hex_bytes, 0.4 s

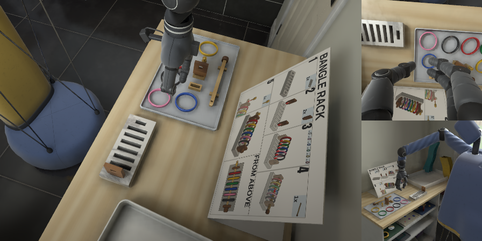R 15 539 430, 0 100 0, 31 0 95, 28, tips 0 -26 176, 15 25 178, -15 24 178. Base. Camera 678, 5 86 50, 100 -6 0

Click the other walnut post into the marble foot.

6FEC15813800800800D24800800800800800800800800800800800800
